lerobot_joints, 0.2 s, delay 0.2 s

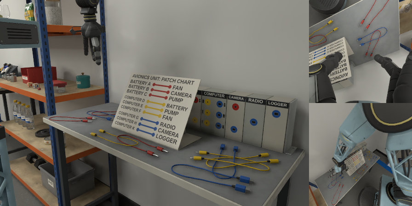R joints -2 28 -7 125 11 19 -55, 614 -41 341, 14 -1 -99, 75 65 10, 88, tips 0 -63 176, 30 124 157, 0 48 177, -30 124 157. Torso joints 796. Base. Camera -469 -713 412, 92 31 -24, 32 -95 -1
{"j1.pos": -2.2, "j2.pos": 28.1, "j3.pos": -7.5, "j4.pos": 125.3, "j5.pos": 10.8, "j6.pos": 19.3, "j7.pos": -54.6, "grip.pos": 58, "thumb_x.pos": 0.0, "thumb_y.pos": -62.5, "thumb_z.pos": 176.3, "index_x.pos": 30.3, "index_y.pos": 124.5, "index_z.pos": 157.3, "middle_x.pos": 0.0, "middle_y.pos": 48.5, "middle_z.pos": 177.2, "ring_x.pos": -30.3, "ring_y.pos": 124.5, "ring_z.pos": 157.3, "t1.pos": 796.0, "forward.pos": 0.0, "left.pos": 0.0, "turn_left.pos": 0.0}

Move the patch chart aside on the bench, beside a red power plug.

{"j1.pos": -1.6, "j2.pos": 28.0, "j3.pos": -9.8, "j4.pos": 127.1, "j5.pos": 17.3, "j6.pos": 15.3, "j7.pos": -45.6, "grip.pos": 38, "thumb_x.pos": 0.0, "thumb_y.pos": -48.5, "thumb_z.pos": 175.3, "index_x.pos": 30.3, "index_y.pos": 124.9, "index_z.pos": 157.0, "middle_x.pos": 0.0, "middle_y.pos": 30.0, "middle_z.pos": 159.8, "ring_x.pos": -30.3, "ring_y.pos": 124.9, "ring_z.pos": 157.0, "t1.pos": 796.0, "forward.pos": -0.2, "left.pos": 0.0, "turn_left.pos": 0.0}
